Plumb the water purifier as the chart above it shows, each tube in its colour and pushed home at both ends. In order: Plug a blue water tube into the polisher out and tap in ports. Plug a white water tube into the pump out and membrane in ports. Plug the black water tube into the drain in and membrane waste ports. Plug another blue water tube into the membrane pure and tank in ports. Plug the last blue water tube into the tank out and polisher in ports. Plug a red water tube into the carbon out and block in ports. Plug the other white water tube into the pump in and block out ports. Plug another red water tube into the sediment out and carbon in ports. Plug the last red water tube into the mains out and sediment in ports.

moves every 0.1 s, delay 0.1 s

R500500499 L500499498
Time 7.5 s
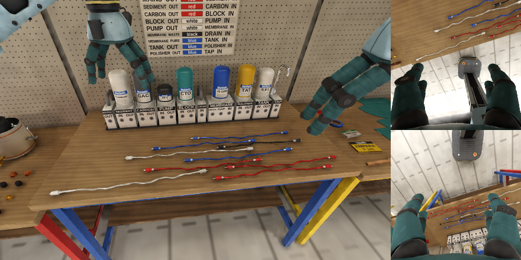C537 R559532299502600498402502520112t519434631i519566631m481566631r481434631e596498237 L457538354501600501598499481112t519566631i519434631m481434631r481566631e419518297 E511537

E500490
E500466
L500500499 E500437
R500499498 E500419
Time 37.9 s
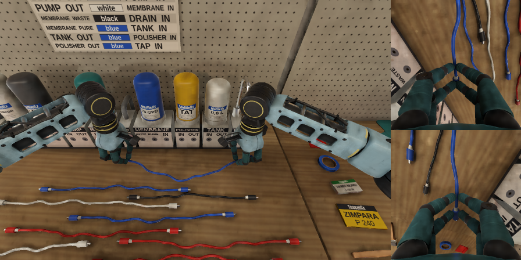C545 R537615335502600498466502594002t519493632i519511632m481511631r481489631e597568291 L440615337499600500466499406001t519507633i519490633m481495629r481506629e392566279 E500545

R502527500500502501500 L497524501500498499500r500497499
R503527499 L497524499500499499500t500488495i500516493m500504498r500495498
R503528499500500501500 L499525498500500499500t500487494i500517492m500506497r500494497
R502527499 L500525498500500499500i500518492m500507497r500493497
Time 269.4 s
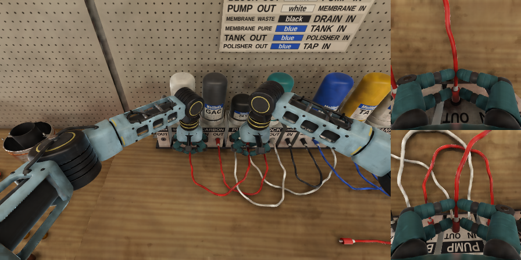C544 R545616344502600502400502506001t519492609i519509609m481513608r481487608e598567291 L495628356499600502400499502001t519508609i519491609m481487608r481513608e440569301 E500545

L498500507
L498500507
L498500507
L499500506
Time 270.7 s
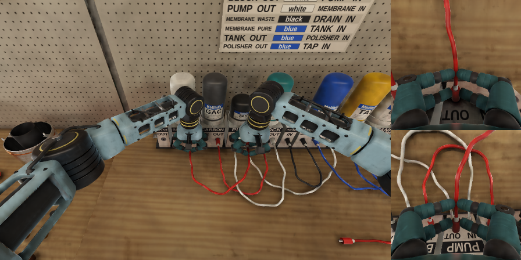C544 R545616344502600502400502506001t519492609i519509609m481513608r481487608e598567291 L495628358499600502400499502001t519508609i519491609m481487608r481512608e441569301 E500545

L499500496
hold
hold
hold
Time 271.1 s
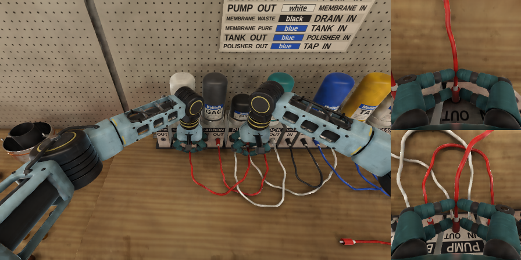C545 R545616344502600502400502506001t519492609i519509609m481513608r481487608e598567290 L495628356499600502400499502001t519508609i519491609m481487608r481512608e441569300 E500545

hold
L499500496
L499500495
hold
Lm500504498
Lt500496497i500505496r500496498
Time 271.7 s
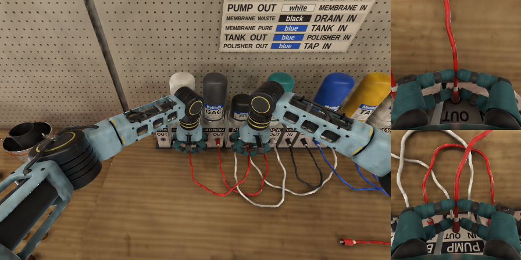C545 R545616343502600502400502506001t519492609i519509609m481513608r481487608e598567289 L495628356499600502400499502001t519508609i519491609m481487608r481512608e440569300 E500545

L499500496i500506496m500505497r500495498
Lt500495497m500506497
Li500507496
L499500497t500497497i500505496m500505497r500496498
L499499498t500502498i500500498m500501499r500500499
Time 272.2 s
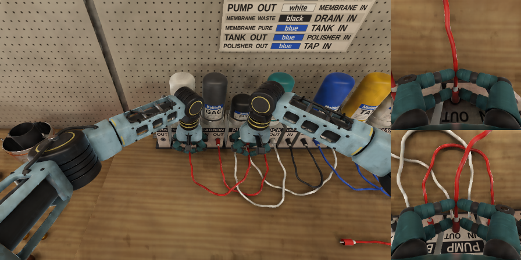C545 R545616343502600502400502506001t519492609i519509609m481513608r481487608e598567289 L495628356499600501400499502001t519508609i519491609m481487608r481512608e440569300 E500545

L500499499t500508500i500493500m500496501r500505501
Lt500509500i500491500m500495501r500506501
Lt500508501i500491501m500495501r500506502
L499500499t500504500i500495500r500504501
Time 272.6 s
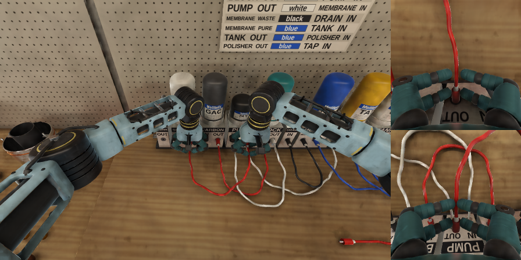C545 R545616344502600502400502506001t519492609i519509609m481513608r481487608e598567290 L495628356499600501400499502014t519516609i519485609m481484609r481516608e440569301 E500545

Li500498500r500502500
hold
hold
R500499498 L499492498i500499500
R500500498499499500500 L498484497500499499500t500501500
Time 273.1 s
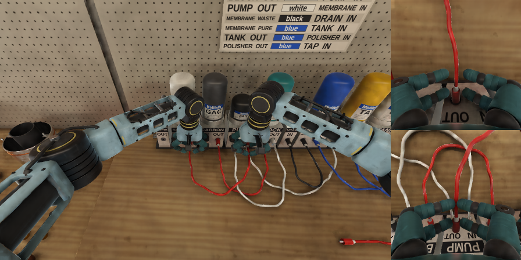C545 R545616344502600502400502506001t519492609i519509609m481513608r481487608e598567290 L495628356499600501400499502020t519518609i519482609m481482609r481519609e440569300 E500545

L497475496500497499500
R498500499 L495471493499495499500
R494499499 L487472487498493500500
R490499499500499499500 L478475480498490500500
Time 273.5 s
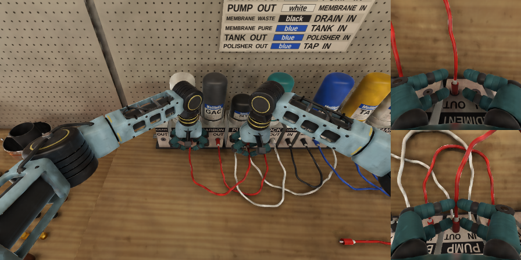C545 R545617344502600501400502505001t519492609i519509609m481513608r481487608e598567290 L494622355500600501400500499022t519519609i519481609m481482609r481519609e438567301 E500545

R486499499 L469481473498488500500
R483499498500498500500 L465486470498487500500
R481499498 L465491470498485500500
R480499498 L469495473498484500500
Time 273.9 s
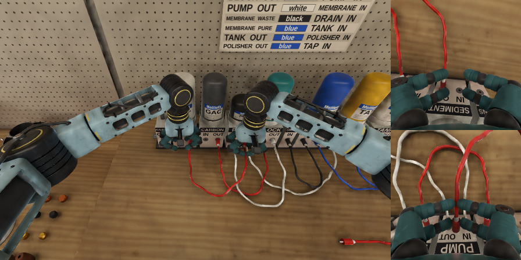C545 R541616344502600501400502504001t519492609i519509609m481513608r481487608e595567292 L485615347500600500401500486022t519519609i519481609m481482609r481519609e423567298 E500545

R478500499500499500500 L471498475498483500500
R475500499e482498510 L472501477498482500500e470502487
R473500500 L472501478499481500500
R472499500501499500500 L473501479499480501500
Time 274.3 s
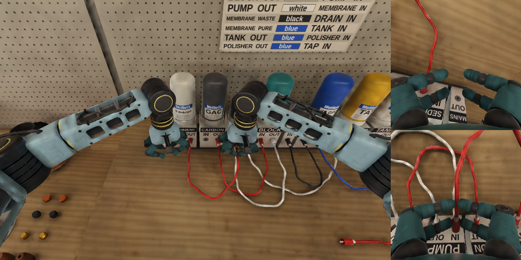C545 R535617343502600500400502503001t519492609i519509609m481513608r481487608e591568294 L477614340500600499405500470022t519519609i519481609m481482609r481519609e415568295 E500545

R472499500 L474501479499479501500
R473499501 L475501481499478500500
R475499501500499500500 L477501481499478500500
R477500502500499500500 L478502480499478500500
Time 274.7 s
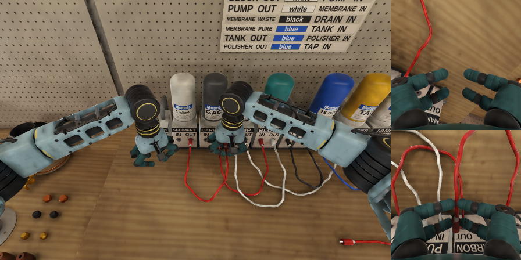C545 R525617344502600501400502502001t519492609i519509609m481513608r481487608e583568298 L468615333501600499416500446022t519519609i519481609m481482609r481519609e404569289 E500545

R480500501500498500500 L480501480499479500500
R483501501 L481501479499479500500
R486501501 L483500479500479500500
R489502502501499501500 L485501478500479501500
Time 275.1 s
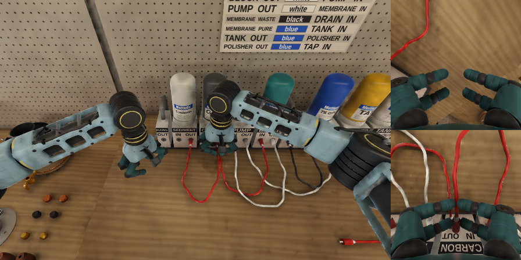C545 R519617345503600500400503500001t519492609i519509609m481513608r481487608e579568299 L462616328501600499429500430022t519519609i519481609m481482609r481519609e399570285 E500545

R491503502501498501500 L486502478500480501500
R493505503 L487504478499480500500
R493507502500498500500 L488505477499480500500
R494509502 L488506477499480500500
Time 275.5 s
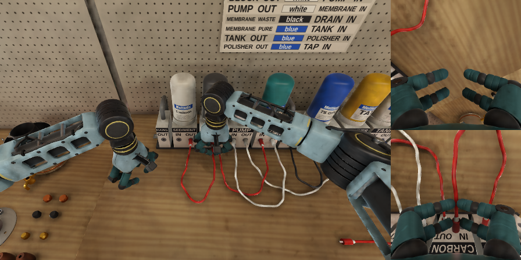C545 R516618346502600501400502499001t519492609i519509609m481513608r481487608e576568300 L457616321501600499446500416022t519519609i519481609m481482609r481519609e394570279 E500545

R494509502500499500500 L489508477499480500500
R495510502 L489509477500480500500
R496510503500499500500 L490511476500480500500
R497510504 L490513475500480500500
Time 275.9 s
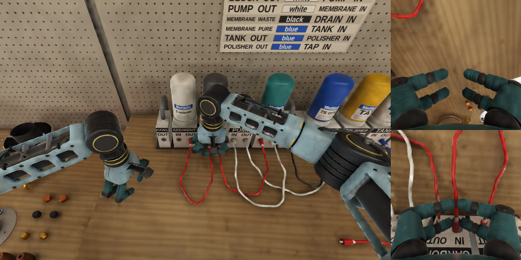C545 R514621347502600501400502497001t519492609i519509609m481513608r481487608e573569300 L454619313502600499466500406022t519519609i519481609m481482609r481519609e389570273 E500545

R497511506 L490518473499480500500
R497512506 L490521473499481500500
R498511506 L492521475499483500500
R499509506 L495519479500487500500
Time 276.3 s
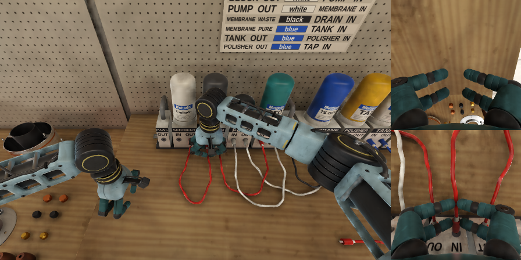C544 R512625349502600500400502497001t519492609i519509609m481513608r481487608e570570301 L450624306502600499488500401022t519519609i519481609m481482609r481519609e385571267 E500545

R500506504 L498512486500492500500
L500506493
hold
hold
